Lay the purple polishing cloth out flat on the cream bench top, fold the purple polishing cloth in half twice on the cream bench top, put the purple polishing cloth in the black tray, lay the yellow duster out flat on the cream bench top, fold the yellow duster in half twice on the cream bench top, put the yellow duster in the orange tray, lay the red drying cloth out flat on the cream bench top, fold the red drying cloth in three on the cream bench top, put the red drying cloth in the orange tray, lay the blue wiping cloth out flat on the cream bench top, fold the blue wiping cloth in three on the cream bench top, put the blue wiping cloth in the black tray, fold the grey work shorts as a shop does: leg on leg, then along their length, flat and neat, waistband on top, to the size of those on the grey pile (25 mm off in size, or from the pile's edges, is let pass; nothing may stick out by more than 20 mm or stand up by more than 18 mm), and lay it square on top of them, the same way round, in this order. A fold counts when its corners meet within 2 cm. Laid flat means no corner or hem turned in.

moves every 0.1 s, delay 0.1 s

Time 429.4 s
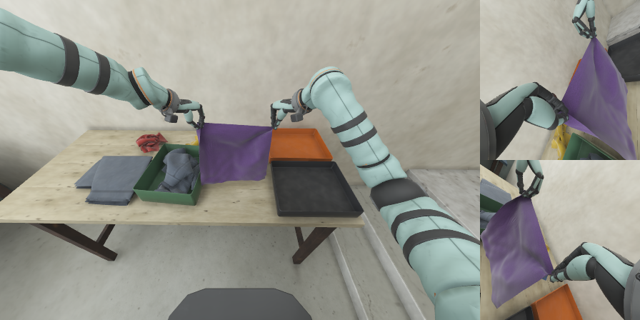C544 R529573366490599514442483580000t512534606i515541605m503540607e587577298 L465572365510598515440518422000t511465603i517455605m504452605e419496285 E500540

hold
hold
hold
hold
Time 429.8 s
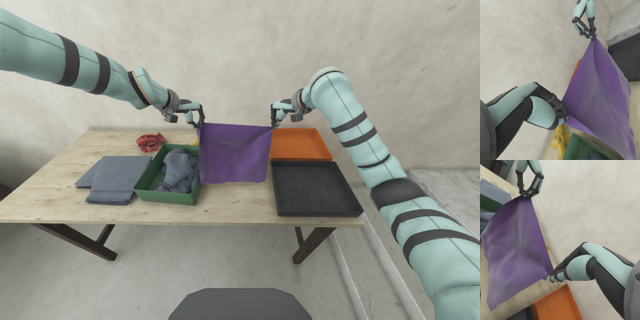C544 R529573366490599514442483580000t512534606i515541605m503540607e587577298 L465572365510598515440518422000t511465603i517455605m504452605e419496285 E500540

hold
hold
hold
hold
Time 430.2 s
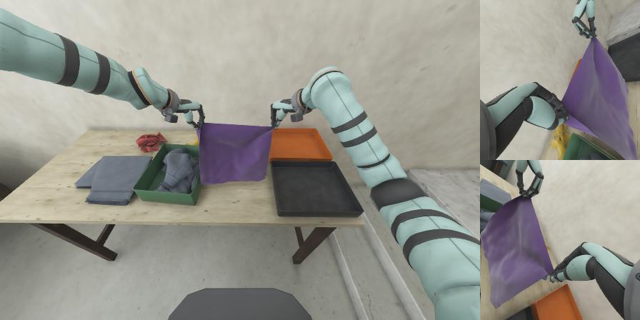C544 R529573366490599514442483580000t512534606i515541605m503540607e587577298 L465572365510598515440518422000t511465603i517455605m504452605e419496285 E500540

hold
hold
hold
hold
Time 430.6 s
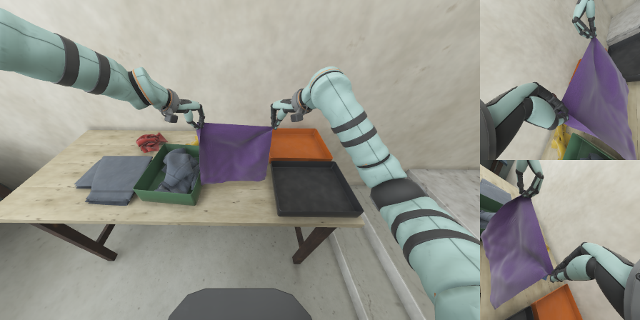C544 R529573366490599514442483580000t512534606i515541605m503540607e587577298 L465572365510598515440518422000t511465603i517455605m504452605e419496285 E500540

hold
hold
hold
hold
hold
